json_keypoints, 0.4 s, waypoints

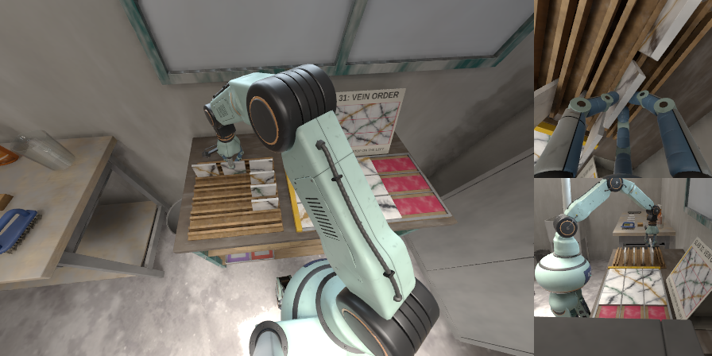R 513 301 106, 0 0 -100, 100 0 0, 15, tips 0 -15 147, 13 8 147, -13 8 147. Base. Head -6 57. Camera 37 203 710, 54 -5 -84, -10 -100 0
{"arm": {"points": [512.7, 301.3, 225.6, 495.4, 301.2, 105.6, 530.1, 301.2, 105.6], "thumb": [0.0, -15.2, 147.2], "index": [12.9, 8.3, 147.0], "middle": [-13.2, 8.3, 146.9]}, "base": [0.0, 0.0, 0.000], "head": [-0.099, 1.001]}

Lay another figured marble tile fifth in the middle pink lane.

{"arm": {"points": [512.4, 301.4, 229.6, 498.5, 301.4, 109.6, 526.5, 301.3, 109.6], "thumb": [0.0, 8.7, 132.2], "index": [-10.7, -7.5, 129.7], "middle": [10.3, -7.5, 129.6]}, "head": [-0.096, 1.001]}
